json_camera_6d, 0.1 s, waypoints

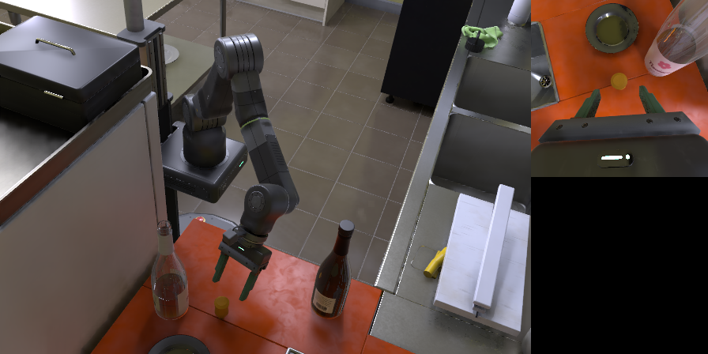R -81 253 1217, -37 89 26, -80 -45 40, 70. Camera 1106, 7 -73 -68
{"arm": {"position": [-0.081, 0.253, 1.217], "rotation": [-0.473, 0.060, -0.879, -0.800, -0.446, 0.401], "gripper": 0.070}}

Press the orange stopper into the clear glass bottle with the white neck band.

{"arm": {"position": [-0.093, 0.289, 1.222], "rotation": [-0.475, 0.042, -0.879, -0.795, -0.448, 0.409], "gripper": 0.055}}
